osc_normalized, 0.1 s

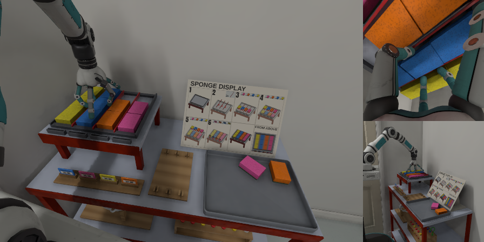R 589 324 196, 0 0 -100, -16 99 0, 70, tips 0 -43 147, 113 -37 129, 25 35 147, -25 35 146, -113 -36 129. Base. Camera 99 -156 596, 76 20 -62, 29 -96 5

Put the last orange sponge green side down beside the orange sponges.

[0.002, -0.001, -0.001, 0.000, 0.000, 0.000, 0.19, 0.000, 0.000, 0.000, 0.000, 0.000, 0.000, 0.000, 0.000, 0.000, 0.000, 0.000, 0.000, 0.000, 0.000, 0.000, 0.000, 0.000, 0.000]
